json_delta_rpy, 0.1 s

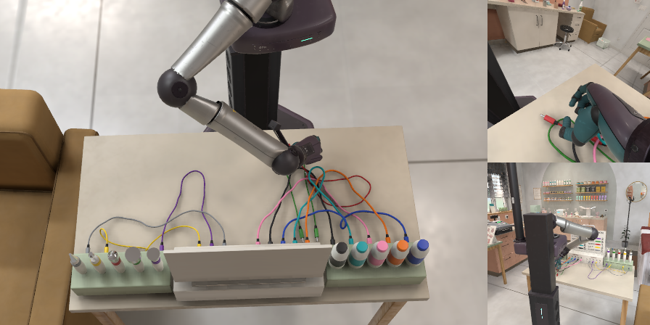R 299 54 843, -36 -10 -93, -26 97 0, 12, tips 17 28 106, 17 67 107, 7 43 74, -10 40 66, -22 39 59. Base. Camera 1149 -285 2581, -44 8 -90, 22 98 -1

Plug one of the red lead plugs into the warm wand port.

{"arm": {"position": {"x": -1.8, "y": -1.3, "z": -1.8}, "rotation": {"roll": 0.1, "pitch": -0.7, "yaw": -0.5}}}
